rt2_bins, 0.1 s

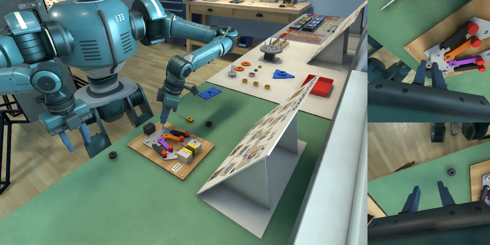R 320 -219 937, 0 0 -100, -16 99 0, 41. L 323 74 889, -18 -27 -95, 84 -54 0, 15. Base. Camera 873 -245 1352, -63 48 -61, 62 79 -2

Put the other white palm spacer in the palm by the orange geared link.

0 128 128 128 128 128 128 161 128 128 128 128 128 128 255 128 128 128
